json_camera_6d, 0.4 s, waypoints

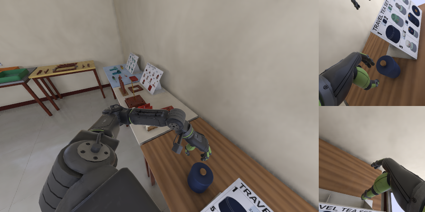R 434 261 253, 3 79 61, 94 -23 26, 94, tips 15 -8 124, 24 101 126, 7 101 125, -10 40 66, -21 39 60. L 165 225 487, 3 78 62, -97 -13 21, 47, tips 15 -16 125, 24 -77 125, 6 -78 125, -10 -40 66, -21 -39 59. Base. Camera 694, 0 -79 -62
{"right": {"position": [0.434, 0.261, 0.253], "rotation": [-0.344, -0.565, 0.750, 0.938, -0.231, 0.257], "gripper": 0.094, "thumb": [0.015, -0.008, 0.124], "index": [0.024, 0.101, 0.126], "middle": [0.007, 0.101, 0.125], "ring": [-0.010, 0.040, 0.066], "little": [-0.021, 0.039, 0.060]}, "left": {"position": [0.165, 0.225, 0.487], "rotation": [-0.250, 0.609, -0.752, -0.968, -0.135, 0.213], "gripper": 0.047, "thumb": [0.015, -0.016, 0.125], "index": [0.024, -0.077, 0.125], "middle": [0.006, -0.078, 0.125], "ring": [-0.010, -0.040, 0.066], "little": [-0.021, -0.039, 0.059]}, "base": [0.000, 0.000, 0.000]}

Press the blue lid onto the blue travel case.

{"done": true}
